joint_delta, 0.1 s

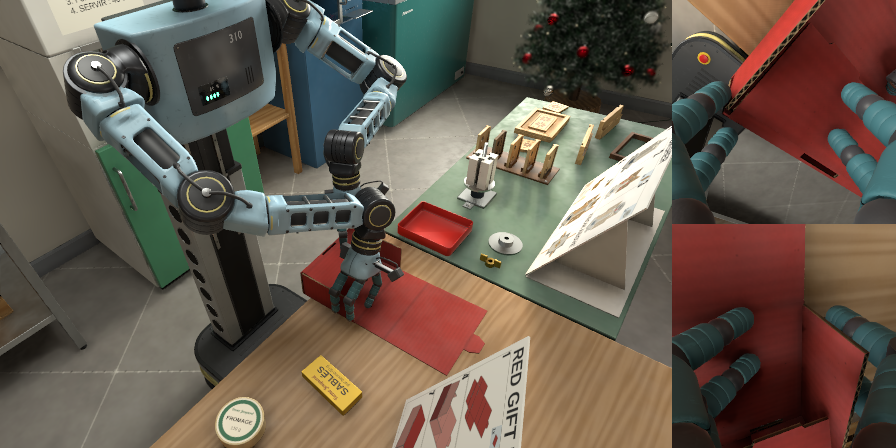R joints 54 4 -79 59 -137 95 -33, 480 -70 844, 0 -34 -94, -1 -94 34, 46, tips 19 -27 129, 19 35 131, -19 36 131, -19 -26 129. L joints 47 33 -79 112 -131 82 29, 377 52 892, 10 -11 -99, 69 -70 15, 71, tips 18 45 131, 19 -42 131, -19 -43 131, -19 41 131. Torso joints 799. Base. Camera 867 -534 1578, -51 57 -65, 77 63 -6

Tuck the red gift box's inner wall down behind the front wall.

R499490496481500496496510t500490502i500500500m500499500r500491502 L508452489429514518481501t500499500i500499500m500499500r500503501 T499 B500500500
